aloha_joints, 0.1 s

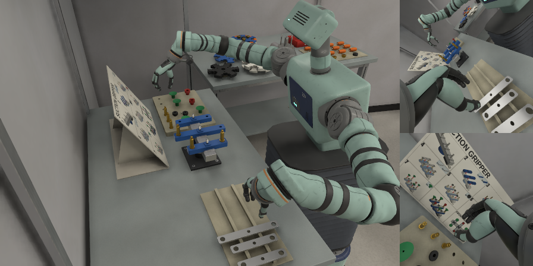R joints 85 68 -45 97 100 -97 68, 611 -238 169, 1 -1 -100, 99 13 1, 28, tips 13 19 104, 17 60 105, 3 59 105. L joints 35 85 3 89 165 -124 -20, 439 420 144, 0 0 -100, -13 99 0, 44, tips 13 -11 105, 17 -67 106, 3 -68 105. Torso joints 179. Base. Camera 656 911 750, -13 -80 -58, -98 18 -3
[0.606, 1.488, 0.050, 1.547, 2.872, -2.162, -0.354, 0.54, 0.013, -0.011, 0.105, 0.017, -0.067, 0.106, 0.003, -0.068, 0.105, 1.475, 1.184, -0.793, 1.686, 1.741, -1.690, 1.188, 0.35, 0.013, 0.019, 0.104, 0.017, 0.060, 0.105, 0.003, 0.059, 0.105, 0.179, 0.000, 0.000, 0.000]

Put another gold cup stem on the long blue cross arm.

[0.607, 1.488, 0.049, 1.547, 2.871, -2.162, -0.354, 0.55, 0.013, -0.011, 0.105, 0.017, -0.067, 0.106, 0.003, -0.068, 0.105, 1.387, 1.240, -0.758, 1.663, 1.725, -1.615, 1.080, 0.36, 0.013, 0.018, 0.104, 0.017, 0.060, 0.105, 0.003, 0.059, 0.105, 0.179, 0.000, 0.000, 0.000]
